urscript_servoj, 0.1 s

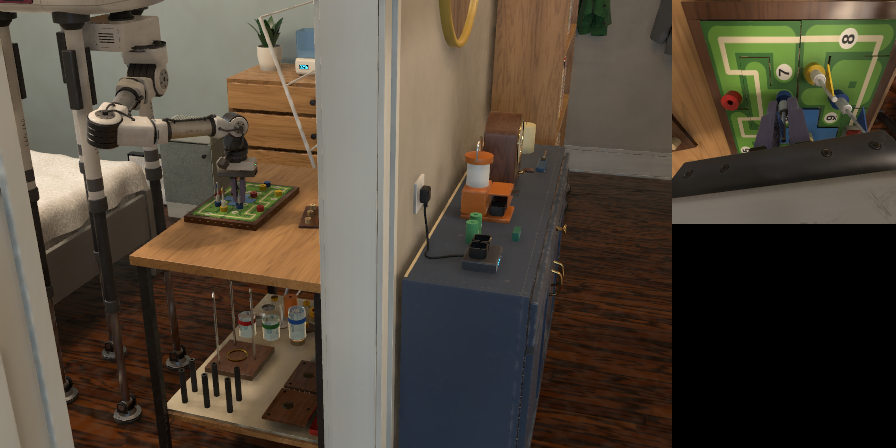R joints 82 81 -104 132 74 -86 -52, 572 -87 36, 0 0 -100, -97 -23 0, 11. Torso joints 676. Base. Camera 1566 -1974 820, -32 87 -38, 94 34 -1
servoj([1.4333, 1.4198, -1.8082, 2.3052, 1.2999, -1.4990, -0.9059])
rq_move(230)
set_torso([0.676])
set_base([0.000, 0.000, 0.0000])

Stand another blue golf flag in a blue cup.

servoj([1.4333, 1.4160, -1.8155, 2.3029, 1.2918, -1.4957, -0.9068])
rq_move(235)
